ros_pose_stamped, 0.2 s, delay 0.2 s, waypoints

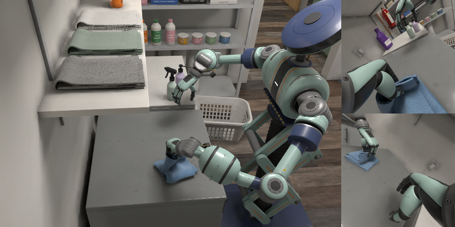R 502 -134 149, 0 0 -100, 92 40 0, 60, tips 15 9 124, 21 85 125, 4 84 125, -13 85 122. L 584 157 61, 5 -14 -99, -41 90 -15, 0, tips 15 -33 125, 17 -50 125, 6 -45 63, -10 -43 56. Camera 721 1072 1036, -9 -78 -62, -99 10 2
right_pose: {position: {x: 0.5023, y: -0.1337, z: 0.1495}, orientation: {x: 0.547, y: 0.837, z: 0.000, w: 0.000}}
right_gripper: {position: 0.0605}
right_thumb: {thumb_x: 0.0150, thumb_y: 0.0092, thumb_z: 0.1244}
right_index: {index_x: 0.0210, index_y: 0.0848, index_z: 0.1254}
right_middle: {middle_x: 0.0043, middle_y: 0.0844, middle_z: 0.1251}
right_ring: {ring_x: -0.0126, ring_y: 0.0848, ring_z: 0.1216}
left_pose: {position: {x: 0.5836, y: 0.1572, z: 0.0612}, orientation: {x: -0.212, y: 0.974, z: -0.074, w: 0.012}}
left_gripper: {position: 0.0000}
left_thumb: {thumb_x: 0.0152, thumb_y: -0.0329, thumb_z: 0.1251}
left_index: {index_x: 0.0168, index_y: -0.0501, index_z: 0.1253}
left_middle: {middle_x: 0.0062, middle_y: -0.0449, middle_z: 0.0627}
left_ring: {ring_x: -0.0099, ring_y: -0.0432, ring_z: 0.0556}

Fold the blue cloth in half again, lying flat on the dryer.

right_pose: {position: {x: 0.5030, y: -0.1336, z: 0.1495}, orientation: {x: 0.548, y: 0.836, z: 0.001, w: 0.002}}
right_gripper: {position: 0.0616}
right_thumb: {thumb_x: 0.0151, thumb_y: 0.0086, thumb_z: 0.1244}
right_index: {index_x: 0.0208, index_y: 0.0849, index_z: 0.1253}
right_middle: {middle_x: 0.0044, middle_y: 0.0850, middle_z: 0.1254}
right_ring: {ring_x: -0.0121, ring_y: 0.0844, ring_z: 0.1215}
left_pose: {position: {x: 0.5859, y: 0.1504, z: 0.0531}, orientation: {x: -0.212, y: 0.976, z: -0.056, w: 0.010}}
left_gripper: {position: 0.0007}
left_thumb: {thumb_x: 0.0199, thumb_y: -0.0701, thumb_z: 0.1067}
left_index: {index_x: 0.0243, index_y: -0.0160, index_z: 0.1050}
left_middle: {middle_x: 0.0063, middle_y: -0.0447, middle_z: 0.0629}
left_ring: {ring_x: -0.0099, ring_y: -0.0433, ring_z: 0.0556}
